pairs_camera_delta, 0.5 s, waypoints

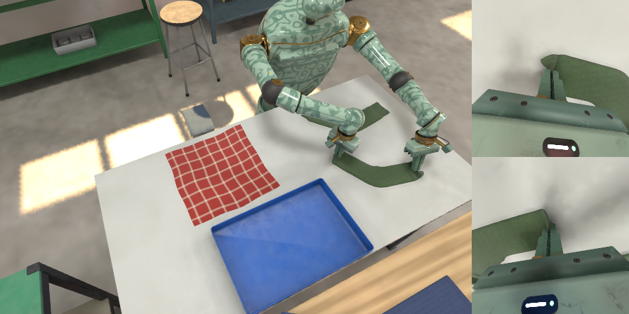R 420 -11 1173, 6 59 81, -73 -52 44, 3. L 709 40 1121, 10 82 56, -97 20 -12, 4. Base. Camera 992, -4 -57 -82

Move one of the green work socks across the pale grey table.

R: position x=-1 y=-15 z=-21 rotation rx=-0.1 ry=+0.0 rz=+0.0 grip=-3 | L: position x=-1 y=-13 z=-20 grip=-2 | base forward=+0 left=+0 turn_left=+0.0
